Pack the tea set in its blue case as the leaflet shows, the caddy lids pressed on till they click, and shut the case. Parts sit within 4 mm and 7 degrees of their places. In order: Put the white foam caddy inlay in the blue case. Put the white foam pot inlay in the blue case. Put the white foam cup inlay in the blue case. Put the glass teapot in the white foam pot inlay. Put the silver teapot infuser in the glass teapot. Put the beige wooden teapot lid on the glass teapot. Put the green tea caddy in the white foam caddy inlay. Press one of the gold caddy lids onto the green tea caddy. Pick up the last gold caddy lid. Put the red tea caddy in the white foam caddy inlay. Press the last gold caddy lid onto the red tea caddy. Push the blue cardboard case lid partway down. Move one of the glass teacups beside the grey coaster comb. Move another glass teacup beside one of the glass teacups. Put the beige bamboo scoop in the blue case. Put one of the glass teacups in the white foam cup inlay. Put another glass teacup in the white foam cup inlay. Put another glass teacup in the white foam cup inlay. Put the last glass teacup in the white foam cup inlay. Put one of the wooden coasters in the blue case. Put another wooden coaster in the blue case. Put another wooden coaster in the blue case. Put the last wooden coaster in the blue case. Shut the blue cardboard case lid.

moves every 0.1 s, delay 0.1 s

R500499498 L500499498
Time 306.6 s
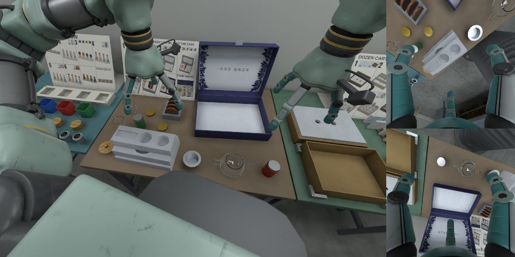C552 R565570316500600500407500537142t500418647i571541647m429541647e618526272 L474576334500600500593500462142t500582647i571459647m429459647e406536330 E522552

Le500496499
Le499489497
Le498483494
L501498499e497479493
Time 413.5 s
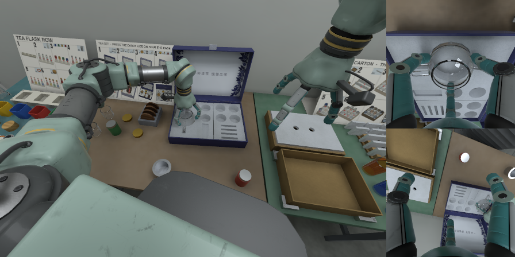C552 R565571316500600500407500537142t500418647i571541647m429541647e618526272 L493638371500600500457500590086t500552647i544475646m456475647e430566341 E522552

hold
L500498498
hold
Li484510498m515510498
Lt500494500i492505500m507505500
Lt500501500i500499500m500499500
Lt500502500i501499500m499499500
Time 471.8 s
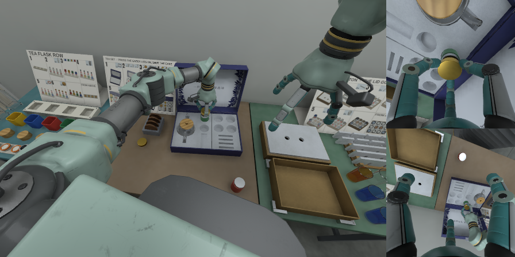C552 R565571316500600500407500537142t500418647i571541647m429541647e618526272 L518647390500600500414500550042t500527646i526484646m475485646e468574341 E522552

L498504498
L498506498
L499506498
L499504498
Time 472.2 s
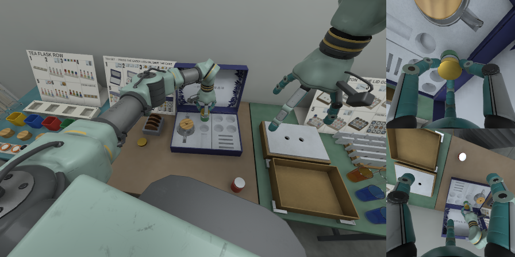C552 R565571316500600500407500537142t500418647i571541647m429541647e618526272 L518648390500600500414500550042t500527646i526484646m475485646e468575340 E522552

L499502498
hold
hold
L499499498
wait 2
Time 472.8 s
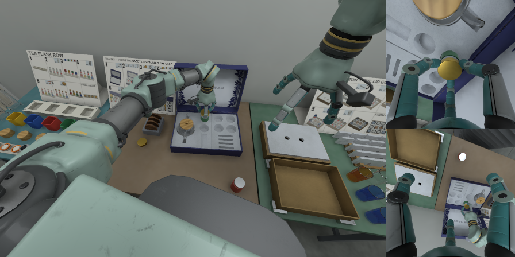C552 R565571316500600500407500537142t500418647i571541647m429541647e618526272 L518650390500600500414500550042t500527646i526484646m475485646e469575340 E522552

hold
L499499498
L499500498
L499502498
L499502498
L499503498
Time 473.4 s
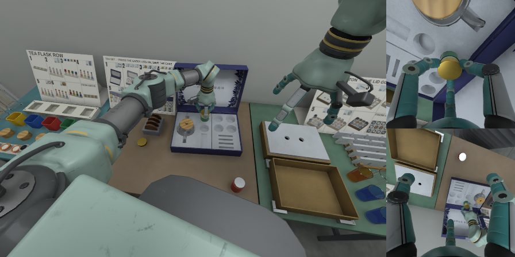C552 R565571316500600500407500537142t500418647i571541647m429541647e618526272 L518650390500600500414500550042t500527646i526484646m475485646e469576340 E522552

L499503498
L499503498
L499502498
L499502498
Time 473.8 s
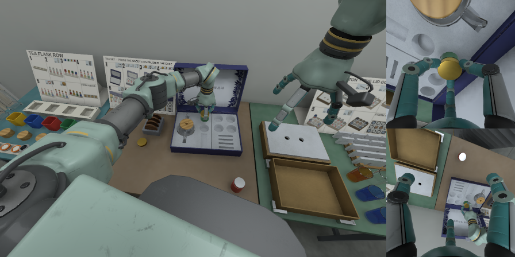C552 R565571316500600500407500537142t500418647i571541647m429541647e618526272 L518652390500600500414500550042t500527646i526484646m475485646e470577339 E522552

L499502498
L499503498
L499504498
L499498498
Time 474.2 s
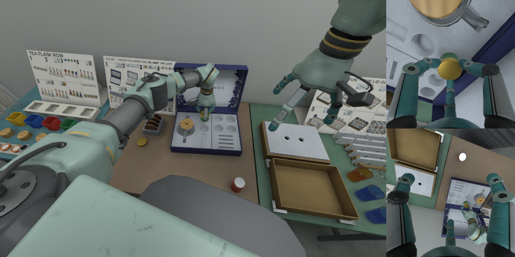C552 R565571316500600500407500537142t500418647i571541647m429541647e618526272 L518653390500600500414500550042t500527646i526485646m475485646e470577339 E522552

L499498498
hold
hold
hold
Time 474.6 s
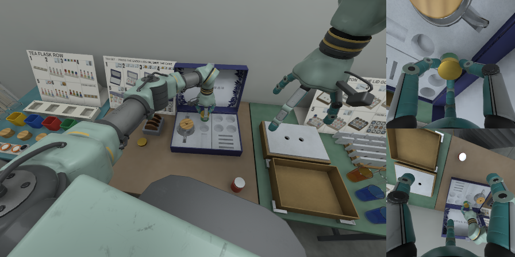C552 R565571316500600500407500537142t500418647i571541647m429541647e618526272 L518653390500600500414500550042t500527646i526485646m475485646e470577339 E522552

hold
L499497498
L499496498
L499495499
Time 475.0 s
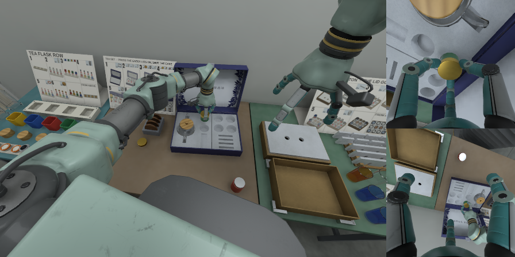C552 R565571316500600500407500537142t500418647i571541647m429541647e618526272 L518653390500600500414500550042t500527646i526485646m475485646e470577339 E522552

L499494499
hold
hold
hold
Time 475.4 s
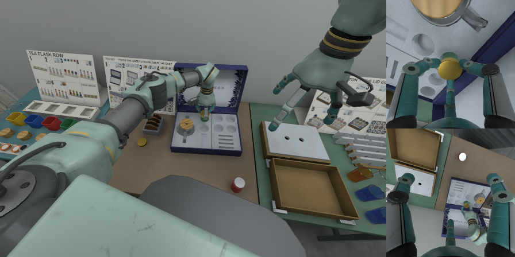C552 R565571316500600500407500537142t500418647i571541647m429541647e618526272 L518652390500600500414500550042t500527646i526485646m475485646e470577339 E522552

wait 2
L500499498
L500501497
L500502497
L499503497
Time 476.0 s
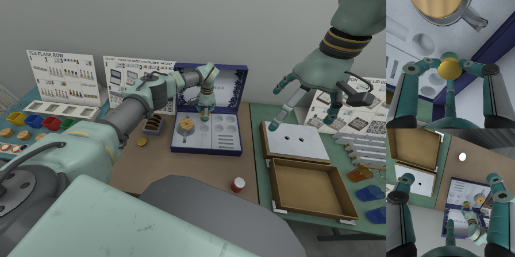C552 R565571316500600500407500537142t500418647i571541647m429541647e618526272 L518652390500600500414500550042t500527646i526485646m475485646e470577340 E522552

L499503497
L499502497
L499502497
L499498498
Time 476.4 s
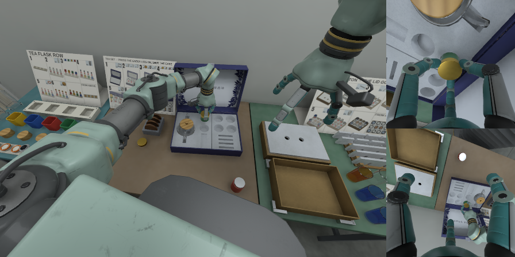C552 R565571316500600500407500537142t500418647i571541647m429541647e618526272 L518653390500600501414500550042t500527646i525485646m475485646e470577339 E522552

hold
hold
hold
hold
hold
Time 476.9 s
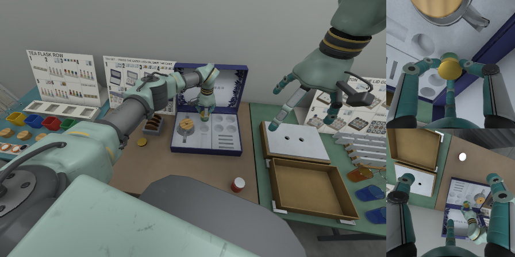C552 R565571316500600500407500537142t500418647i571541647m429541647e618526272 L518653390500600500414500550042t500527646i525485646m475485646e470577339 E522552

Lt500491497i488507496m513506496
Lt500499500i499501500m501501500
Lt500501500i501499500m499499500
Lt500502500i502499500m498499500
Lt500503500i502498500m498499500
Lt500508500i506497500m494497500
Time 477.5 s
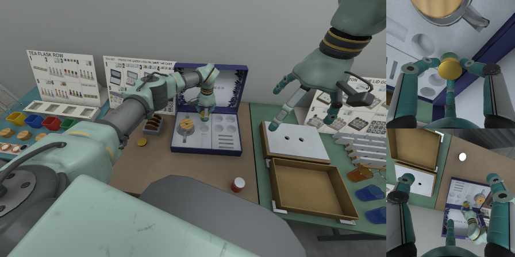C552 R565571316500600500407500537142t500418647i571541647m429541647e618526272 L518653390500600500414500550047t500530647i528483646m472484647e470577339 E522552

Lt500510500i507496500m493496500
L499498497i505498500m495497500
hold
Lt500501500
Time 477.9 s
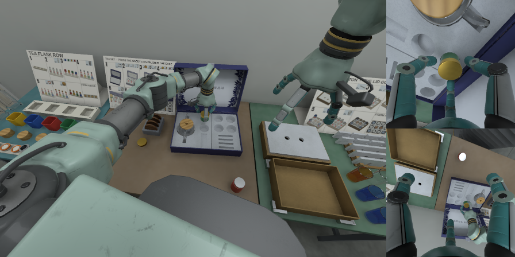C552 R565571316500600500407500537142t500418647i571541647m429541647e618526272 L518653389500600500414500550063t500540647i534480646m466480647e470577339 E522552

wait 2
R497506496501498500500t500507500i494496500m506496500 L499487498
R495514493501496500500t500512500i490494500m510494500 L498475497
R492523490502493500500t500511500i490495500m510495500 L493461496
R491529488502491500500t500509499i491495499m509495499 L486457492
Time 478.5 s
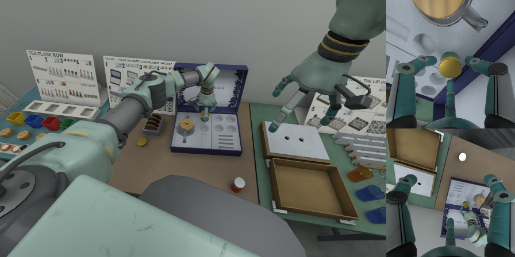C552 R564573315500600501407500536133t500425647i565537647m435537647e618528272 L518650389500600501414500550064t500540647i534480646m466480647e468575340 E522552

R490532487503490500500t500506500i491495500m509495500 L472463487499501500500
R490534487503490500500t500505500i491494500m509494500 L459475481499502500500
R489534487503489500500t500505500i490494500m510494500 L450487478499503500500
R488534487502489500500t500507500i490494500m510494500 L447494477499503500500
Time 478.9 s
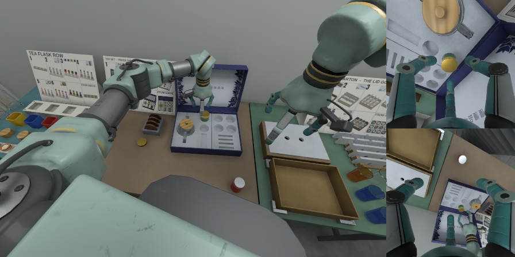C552 R561584312500600503403499525109t500435647i553531647m447531647e620535273 L510638386500600501414500551064t500540647i534480646m466480647e454569343 E522552

R488534486502489500500t500508500i490495500m510495500 L446498477499503500500
R488535486502490500500t500508500i496498500m504498500 L447500477499503500500
R489535486503490500500t500508500i496498500m504498500 L447500477499503500500
R489535486503490500500t500508500i496498500m504498500 L448499477500503500500
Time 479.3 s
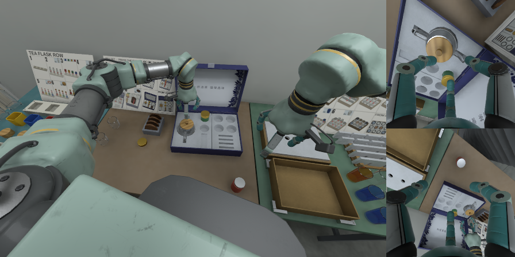C552 R558596308499600506401499513087t500444647i543525647m457525647e621543274 L493637379500600500416500554064t500540647i534480646m466480647e434568341 E522552

R490534486503489500500t500508500 L447499478500503500500
R490534485503489500500t500505499i490494498m510494498 L447499478
R490534486503489500500t500502500i499499500m501499500 L447499478499503500500
R490534486503490500500t500502500 L447499478499503500500
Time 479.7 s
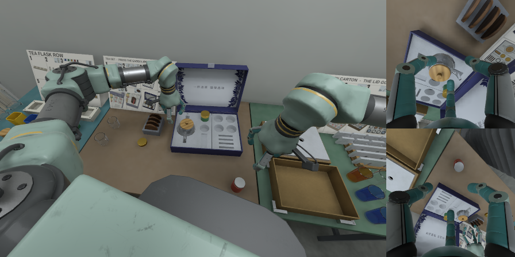C552 R554608304499600509400499501073t500453647i538522646m462522646e621551274 L475637372500600501418500557064t500540647i534480646m466480647e415567335 E522552

R491535488502490500500 L447498479499503500500
R492536488502491500500t500501500 L447499478499503500500
R493537489502492500500 L448499478
R494536490502493500500 L448500478500503501500
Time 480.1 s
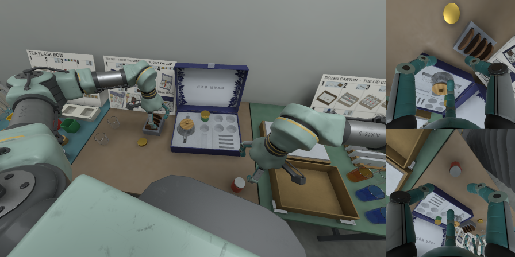C552 R551620300498599511401499489073t500455647i538522647m462522647e620560275 L457637365501600500420501560064t500540647i534480646m466480647e400565326 E522552

R496537492502495500500 L451505479500503501500
R498537495501496500500 L455515480
R500538497 L467530485500502500500
R500537498 L479542491
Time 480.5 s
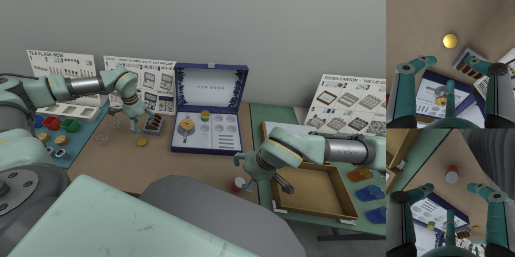C552 R549633298497599513402499482073t500455647i538522647m462522647e620569274 L440639359500600500422500562064t500540647i534480646m466480647e387563316 E522552

R501535499 L490546495
R501531500e497519496 L497544497
R501524499 L499535498
R500518498 L500526498
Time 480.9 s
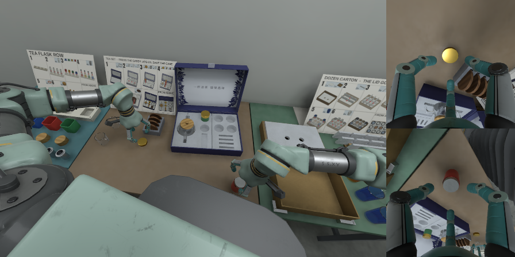C552 R550645298497599513402499481073t500455647i538522647m462522647e619577272 L435654357500600499422501563064t500540647i534480646m466480647e386567314 E522552

R500509498 L500515498
hold
hold
hold
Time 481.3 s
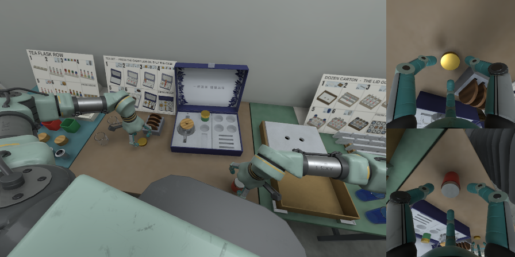C552 R549649298497599513402499481073t500455647i538522647m462522647e618580272 L435661357500600499422501563064t500540647i534480646m466480647e388571314 E522552

hold
hold
L501498499
R501498498 L502498500
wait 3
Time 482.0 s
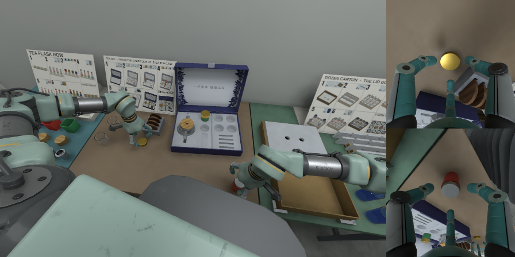C552 R550649298497599513402499481073t500455647i538522647m462522647e618580272 L435661357500600500422500563064t500540647i534480646m466480647e388571314 E522552

hold
R501507498 L501505499
R500516498 L502511499
R500523498 L502517498
R500524499 L502518498
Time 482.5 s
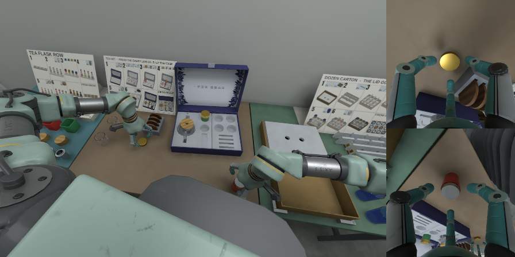C552 R550651297497599513402499481073t500455647i538522647m462522647e618581271 L435663357500600500422500563064t500540647i534480646m466480647e389572315 E522552

R500521499 L501516498
R500516498 L501512498
R500510498
hold
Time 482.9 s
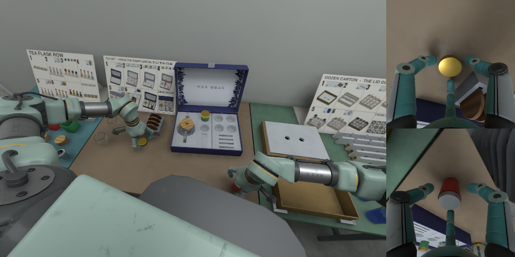C552 R549659297497599513402499481073t500455647i538522647m462522647e617586269 L436669357500600499422501563064t500540647i534480646m466480647e390575315 E522552

hold
R501499499
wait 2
Rt500505500i496497500m504497500 Lt500495500i496502500m504503500
hold
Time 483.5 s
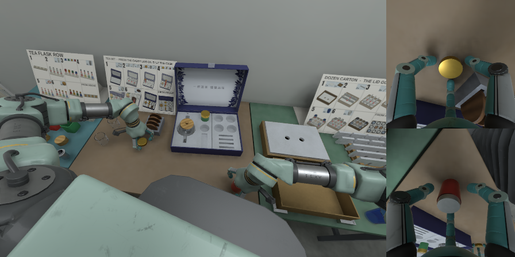C552 R550660297497599513402499481073t500455647i538522647m462522647e617587269 L436670357500600500422500563064t500540647i534480646m466480647e390575315 E522552

Rt500505500i495498500m505498500 Lt500495500i496502500m504502500
Rt500505500i495498500m505498500 Lt500495500i496502500m505502500
Rt500505500i495498500m505498500 Lt500495500i496502500m505502500
Rt500505500i495497500m505497500 Lt500495500i496502500m504503500
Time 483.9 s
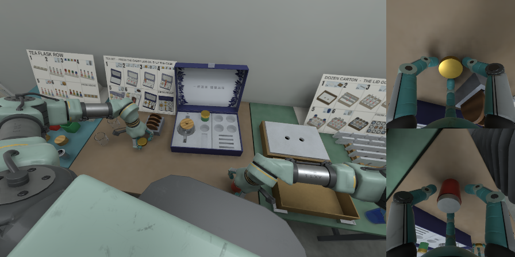C552 R550660297497599513402499481062t500461647i534520647m466520647e617587269 L436670357500600500422500563053t500534647i530483646m470483647e390575315 E522552

Rt500505500i495497500m505497500 Lt500495500i496503500m504503500
Rt500505500i495497500m505497500 Lt500499500i499501500m501501500
Rt500505500i495497500m505497500 Lt500494498i493504498m508504497
Rt500505500i495497500m502499500 Lt500489496i487508495m514508494
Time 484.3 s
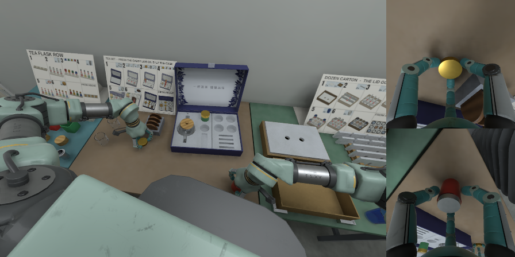C552 R550660297497599513402499481050t500467647i528517647m471517647e617587269 L436670357500600500422500563046t500530647i527484647m473485647e390575315 E522552

Rt500499500i495497500m500499500 Lt500486495i483510493m517510493
Rt500503499i497498499m504497499
Rt500508497i491495496m511493496
Rt500514495i486492493m518490493
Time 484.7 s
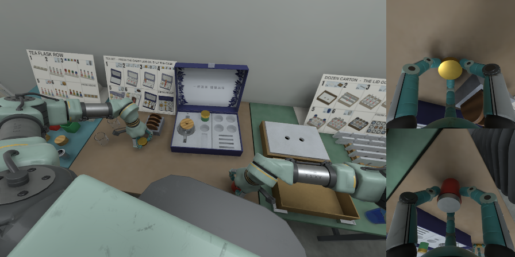C552 R550660297497599513402499481045t500468647i524514647m472516647e617587269 L436670357500600500422500563042t500528646i526485646m475485646e390575315 E522552

Rt500515495i484490492m519489492
Li484508494
Rm517489492
hold
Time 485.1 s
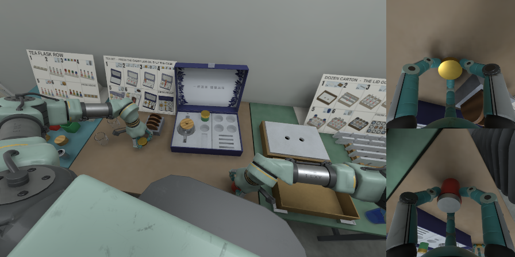C552 R550660297497599513402499481042t500470646i524514646m475515647e617587269 L436670357500600500422500563042t500528646i526485646m475485646e390575315 E522552

hold
R500487499
R500474499e503482507
R500459500
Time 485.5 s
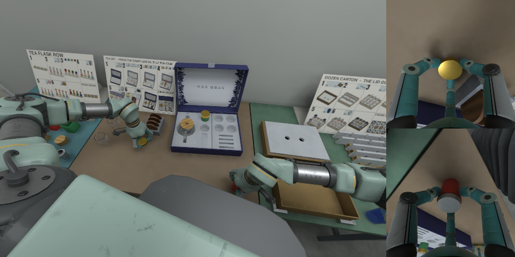C552 R550660297497599513402499481042t500470646i524513646m475515647e617587269 L436670357500600500422500563042t500528646i526485646m475485646e390575315 E522552

R499450502
R495451512
R489458525
R483473538
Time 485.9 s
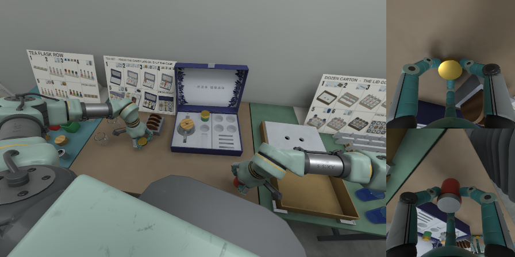C552 R549645299497599513402499481042t500470646i524513646m475515647e618577273 L436670357500600500422500563042t500528646i526485646m475485646e390575315 E522552

R479486546
R477494549
R477496551501500500500
R478496551
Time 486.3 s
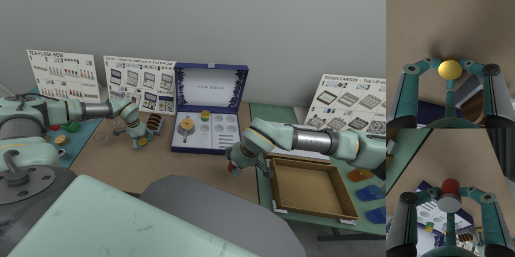C552 R543639313497599513402499481042t500470646i524513646m475515646e610573282 L436670357500600500422500563042t500528646i526485646m475485646e390575315 E522552

R478496552i484491493m516488493
R477496552
R477496552
R477495552
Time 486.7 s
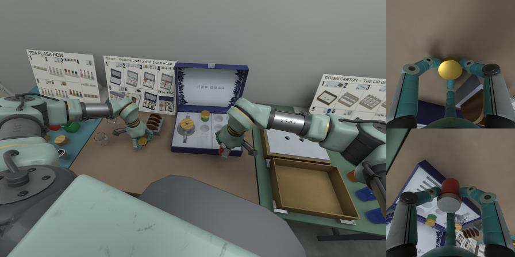C552 R535638331497599513402500481042t500470646i524513646m475515647e599572290 L436670356500600500422500563042t500528646i526485646m475485646e390575315 E522552

R477496552
R477496552
R478497552
R479497551
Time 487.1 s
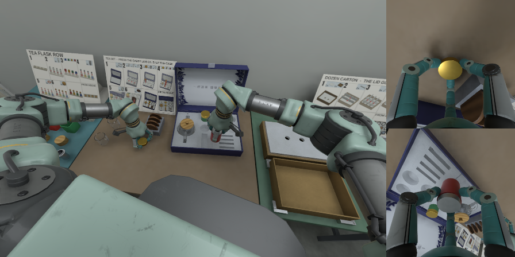C552 R527638349497599513402499481042t500470646i524513646m475515647e584570297 L436670356500600500422500563042t500528646i526485646m475485646e391575315 E522552

R479498549
R482506541
R485515532
R492521518
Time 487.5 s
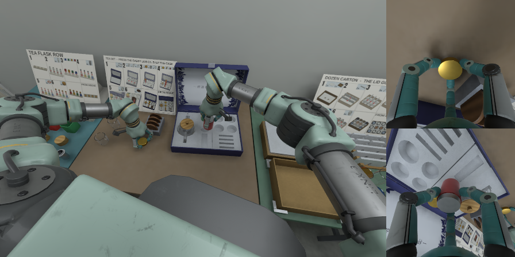C552 R520638366497599513402499481042t500470646i523513646m475515647e564569302 L436670356500600500422500563042t500528646i526485646m475485646e391575315 E522552

R497521507
R501514500
R502507498
hold
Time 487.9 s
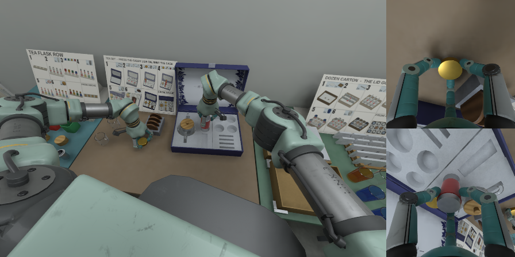C552 R518645371497599513402499481042t500470646i523513646m475515647e552573301 L436670356500600500422500563042t500528646i526485646m475485646e391575315 E522552

R500499497501500500500
L500499499
hold
hold
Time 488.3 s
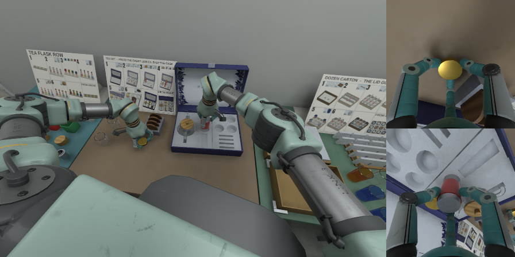C552 R518646372497599514402500481042t500470646i523513646m475515647e552574301 L436670356500600500422500563042t500528646i526485646m475485646e391575315 E522552

R502499497
R502500495
R502502494
R501504494i485491493m515487493
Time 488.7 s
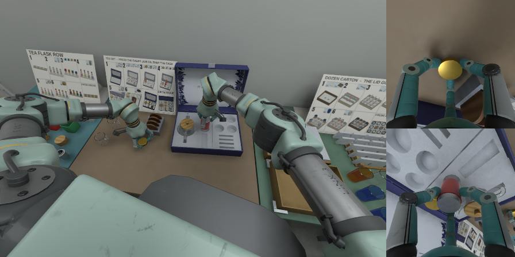C552 R518646371497599514402500481042t500470646i523513646m475515647e553574301 L436670356500600500422500563042t500528646i526485646m475485646e391575315 E522552

R501505495 Li484508493m516508494
R501505497
R501505497
R501505497
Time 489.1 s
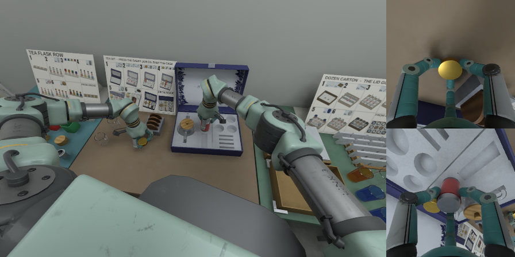C552 R518648371497599514402500481042t500469646i523513646m474514647e553575301 L436670356500600500422500563042t500528646i525485646m475485646e391575315 E522552

R500506497
R501505497
R501505497
R501505497
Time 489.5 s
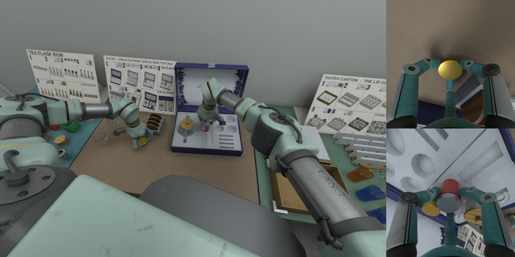C552 R518651371497599514402500481042t500469647i523513646m474514647e552577300 L436670356500600500422500563042t500528646i525485646m475485646e391575315 E522552

R501505497
R501505497i486490494m516488493
R501505497
R501505497
